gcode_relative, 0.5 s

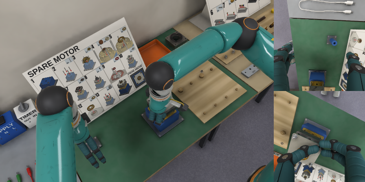R 495 -10 128, 5 -9 -99, -23 97 -10, 1, tips 0 -10 130, 12 7 131, -12 10 132. L 596 225 172, 0 0 -100, 97 -25 0, 126, tips 0 76 146, 12 -74 147, -12 -74 147. Base. Camera 277 262 778, 44 -36 -82, -75 -65 -11

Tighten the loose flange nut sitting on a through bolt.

T1 G91 G1 X0.3 Y1.7 Z-0.3 A1.2 B-1.6 C-17.6 S0.0
T1 M100 (thumb) 0.0 2.5 -3.1
T1 M100 (index) 0.0 -0.7 -2.2
T1 M100 (middle) 0.0 -0.9 -2.2
T2 G91 G1 X0.0 Y0.0 Z0.0 A0.0 B0.0 C0.0 S125.8
